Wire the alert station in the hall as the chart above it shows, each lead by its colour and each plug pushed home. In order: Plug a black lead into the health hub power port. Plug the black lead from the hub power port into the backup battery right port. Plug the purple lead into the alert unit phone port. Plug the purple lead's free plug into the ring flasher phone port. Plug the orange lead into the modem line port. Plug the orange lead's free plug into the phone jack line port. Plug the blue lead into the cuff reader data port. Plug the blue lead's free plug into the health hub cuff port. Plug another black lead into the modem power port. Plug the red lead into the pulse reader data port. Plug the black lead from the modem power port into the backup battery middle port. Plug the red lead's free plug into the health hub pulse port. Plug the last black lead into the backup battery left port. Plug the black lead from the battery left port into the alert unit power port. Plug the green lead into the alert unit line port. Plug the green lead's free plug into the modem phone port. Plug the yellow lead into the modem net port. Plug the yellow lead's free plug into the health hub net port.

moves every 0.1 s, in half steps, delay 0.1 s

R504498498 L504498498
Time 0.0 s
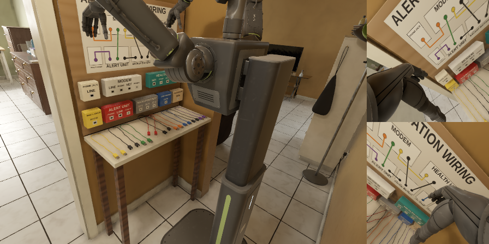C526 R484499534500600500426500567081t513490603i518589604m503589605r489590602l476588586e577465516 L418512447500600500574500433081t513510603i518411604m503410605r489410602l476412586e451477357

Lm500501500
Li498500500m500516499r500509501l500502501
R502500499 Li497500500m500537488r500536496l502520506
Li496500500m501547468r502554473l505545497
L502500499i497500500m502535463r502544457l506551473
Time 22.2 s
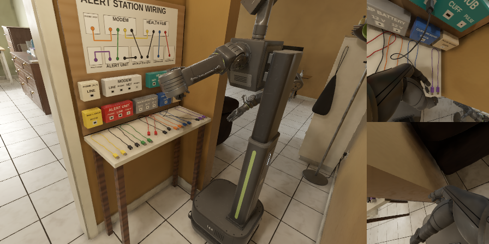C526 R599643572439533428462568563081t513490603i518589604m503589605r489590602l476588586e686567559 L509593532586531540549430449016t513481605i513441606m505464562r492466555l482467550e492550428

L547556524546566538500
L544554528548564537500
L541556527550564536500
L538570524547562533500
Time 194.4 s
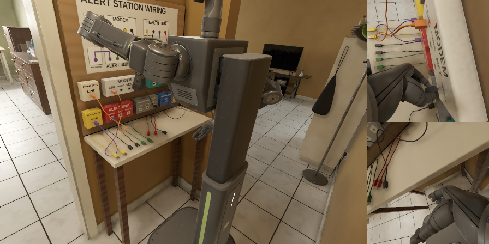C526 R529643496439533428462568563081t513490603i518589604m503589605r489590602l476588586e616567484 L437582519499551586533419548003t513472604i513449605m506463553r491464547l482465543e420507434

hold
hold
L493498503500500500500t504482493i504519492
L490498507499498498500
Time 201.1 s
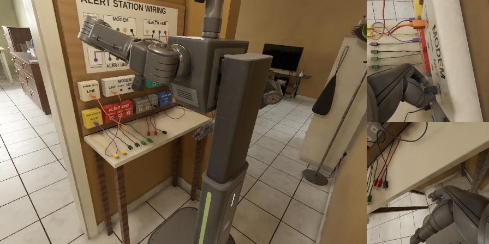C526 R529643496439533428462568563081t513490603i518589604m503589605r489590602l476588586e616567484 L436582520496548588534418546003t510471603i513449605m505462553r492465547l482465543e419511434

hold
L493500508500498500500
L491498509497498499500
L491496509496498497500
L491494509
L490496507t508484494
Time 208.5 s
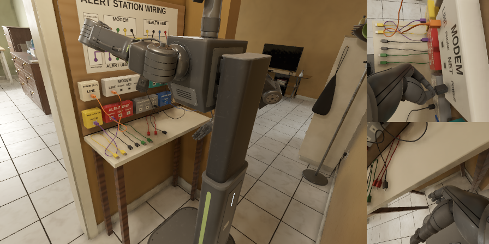C526 R529643496439533428462568563081t513490603i518589604m503589605r489590602l476588586e616567483 L442582516489549586530419550000t514466603i515458604m505462553r492464548l482465543e419512434

Lr500499499
hold
L500498496
L497498499
L496498502
L493498503
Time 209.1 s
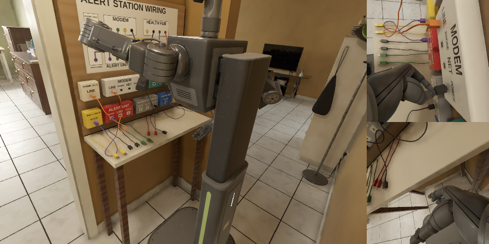C526 R529643496439533428462568563081t513490603i518589604m503589605r489590602l476588586e616567483 L441582516489550586530419550000t514466603i515458604m505462553r492463547l482465543e419512434

L491498504t499492497i501509496
L490500507t500491497i502510496
Lt500490496i502511495
hold
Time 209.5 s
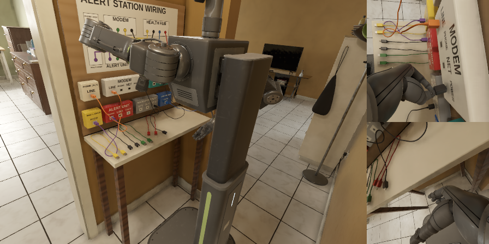C526 R529643496439533428462568563081t513490603i518589604m503589605r489590602l476588586e616567484 L441582517490550586530419550000t514466603i515458605m505462553r492463547l482465543e419512435

hold
hold
hold
L490500502
L487502501
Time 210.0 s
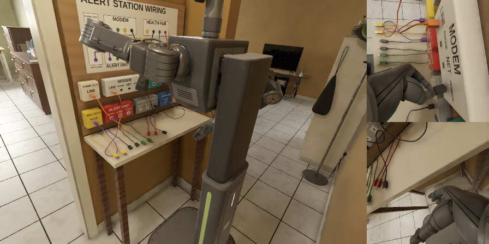C526 R529643496439533428462568563081t513490603i518589604m503589605r489590602l476588586e616567484 L441582517490550586530419550000t514466603i514458604m505462553r492463547l482465543e419513435

L486504502
L486504504
L487502506
L489500505
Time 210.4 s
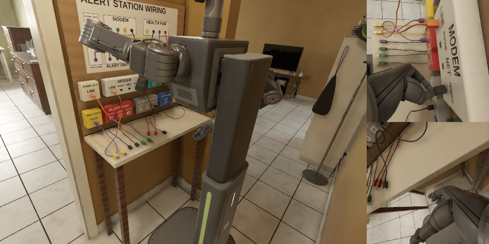C526 R529643496439533428462568563081t513490603i518589604m503589605r489590602l476588586e616567484 L440583517490550586530419550000t513466603i514458604m505462553r492463547l482465543e419513434

hold
hold
hold
hold
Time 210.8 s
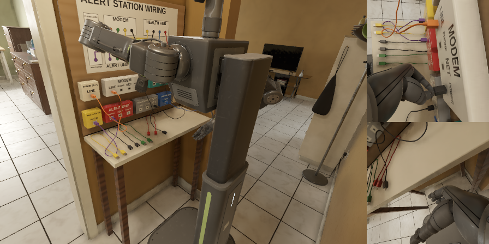C526 R529643496439533428462568563081t513490603i518589604m503589605r489590602l476588586e616567484 L440583517490550586530419550000t512465603i514458604m505462553r492463547l482465543e419513434

L490498507
L488498508
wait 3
Rm500499500
Ri498500500m500487500r500493501l500499501
Ri497500500m500460488r500468497l501483506
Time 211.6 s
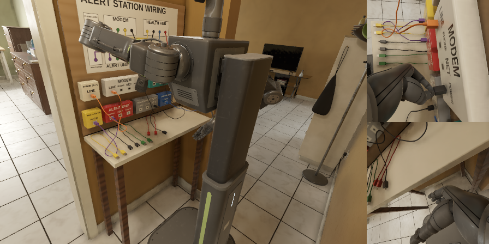C526 R529643496439533428462568563081t513490603i518589604m503589605r489590602l476588586e616567484 L440583517490550586530419550000t512465603i514457604m505462553r492463547l482465543e419513434

Ri496500500m501454471r501447475l505456499
Ri497500500m502465461r502455458l506448476
Rm502485470r501478462l504465460
Rl501489469
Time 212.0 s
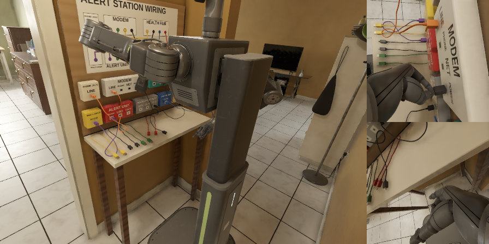C526 R529643496439533428462568563063t513490603i514589604m504541578r491538579l481544584e616567484 L440583517490550586530419550000t512465602i514457604m505462553r492463547l482465543e419513434

Rm500499495l500501486
Rr500500498l500500496
R484490494502492504500t500505501i500495501m500500499r500500496l501500497 L486500509503498501500t502494498i502509496r500501500
R460470481506476513500t500511501i500490501 L485500509t501503500i500499499m500501504r500502503l500500501
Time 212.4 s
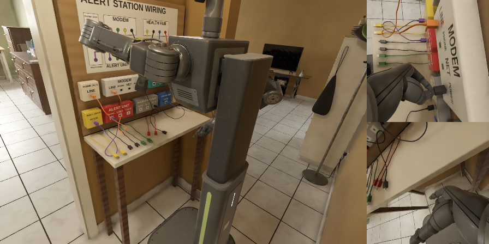C526 R529643496439533428462568563061t513489603i513589604m505537563r491534559l482533552e616567484 L440583517490550586530419550000t512465602i514457604m505462553r492463547l482465543e419513434

R434446467512458521500t500512501i500488501 Lt500513502i499487501m500501508r500502506l500501503
R413426455516444530500t500513500i500487500 L485500509503498501500t500516502i498484501m500501505r500502507l501502504
R406412445520436537500t500512500i500487500 Lt501518502i499483501l500501503
R403402439522432543500t500512500i500487500 L487502501t500509501i499486501m500500502
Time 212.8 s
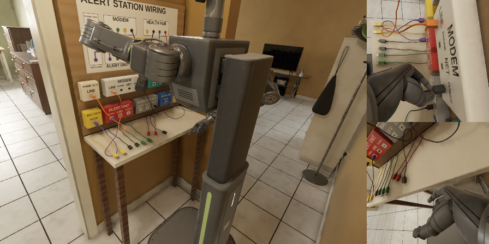C526 R520634490453531418441558556041t513502605i513575605m505537563r491534556l482533550e613569488 L440582517489549587530419550004t512473604i513449604m505463559r492466552l482466546e419513434

R407398442527434547500t500512500i500489500 L498496490t500503500i500495500r500500502l500500501
R407398453530438550500t500505500i500495500 L505488478i500501500m500500503l501501503
R400412474537442551500t501518496i501483496m500500498r500500498l500500498 L507482468t500499500i500503500
R385436501543446550500t500499500i499498500m500500499r500500499l500500499 L506480462i500503500l500500501
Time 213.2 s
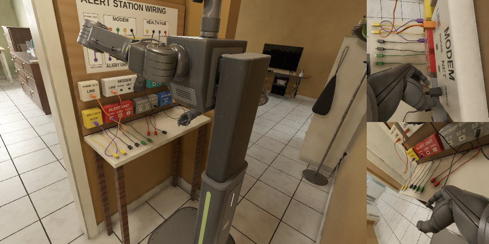C526 R503617480480535409410530532021t513516605i513561605m505537563r491534556l482533550e604576496 L438582517489549587530418550019t513482604i513438605m505464561r492466556l482467548e418513433

R380480523548450541500t500502500i500498500 L506478457l500500501
R384526539549454530500t499496502i499506502m500500501l500500501 L508476452
R402560546545460516500i500503501 L518472441499498498500
R426576546538466506500t500499500 L534474427497498495500
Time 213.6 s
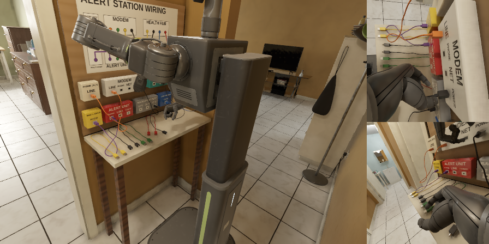C526 R483613483497557418400499504014t513520604i513557605m505537562r491534555l482533549e581587506 L439579510489548587530418549017t513481604i513440605m505464562r492466556l482467550e416509428

R450574543530474499500 L558496416491492485500
R467562538523480498500 L577534411482484466500
R479544530516488497500 L585566412473472451500e491540500
R490524516510494498500 L577580415467460443500
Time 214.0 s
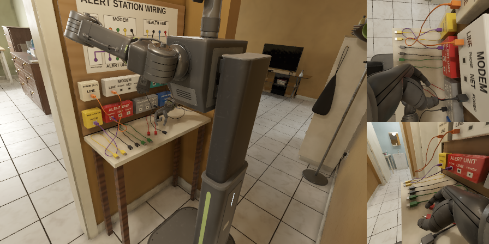C526 R473627491510572431401498484016t513519604i513559606m505537562r491534555l482533550e563590510 L448578496489553584520418554017t513481604i513440605m505464562r492466556l482467550e414508423

R496508506 L566578418462452443500
L555574419458446444500
L549570422457444445500
R501498497 L548566424454442449500
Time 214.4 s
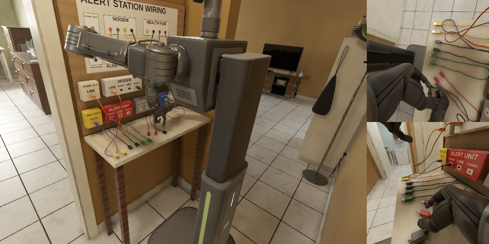C526 R471630494512574434402500482016t513519604i513559606m505537562r491534555l482533550e560590511 L461593481490573567475433570017t513481604i513440605m505464562r492466556l482467550e411519422

L549564426452442450500
L549562426450442450500
L548564424449444453500e495576460
L547566421446444455500e500578458
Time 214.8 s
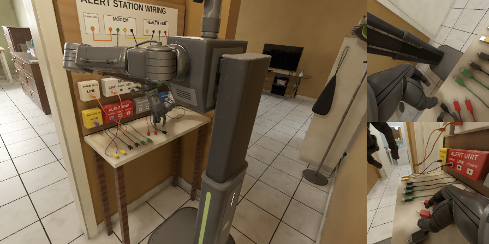C526 R471630493512574434402500482016t513519604i513559606m505537562r491534555l482533550e560590511 L470605467497591541433468567017t513481604i513440605m505464562r492466556l482467550e409532417

L542570421447444457500e502578448
L536574421446442459500e504580438
L532576421447442463500e509578430
L529578416446440466500e514576423
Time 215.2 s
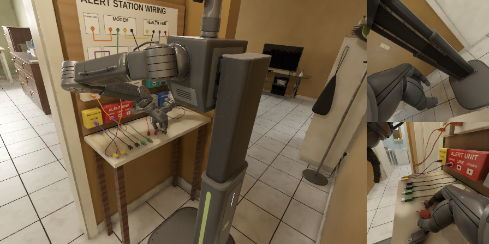C526 R471630493512574434402500482016t513519604i513559606m505537562r491534555l482533550e560590511 L478618452515598510409509541017t513481604i513440605m505464562r492466556l482467550e410546408

L534578407446440466500e519572414
L539576395444440466500e525566407
L544574387446442470500e531560401
L542572378446444474500e537550399
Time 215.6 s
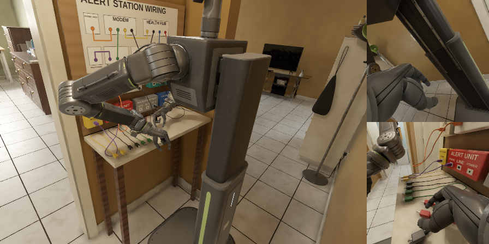C526 R471630493512574434402500482016t513519604i513559606m505537562r491534555l482533550e560590511 L485633435538592487407538497017t513481604i513440605m505464562r492466556l482467550e413560393

L537564381449448480500e535538406
L531552393451454485500
L524536418456460487500
L520520449464466490500
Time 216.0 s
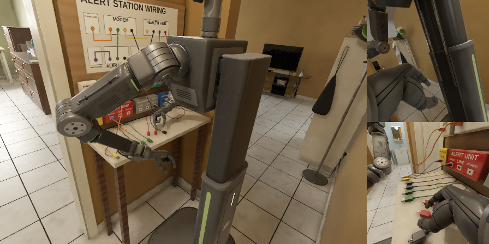C526 R471630493512574434402500482016t513519604i513559606m505537562r491534555l482533550e560590511 L493644413557578474422542454017t513481604i513440605m505464562r492466556l482467550e420568376

L514508474476476491500
hold
L503500496
hold
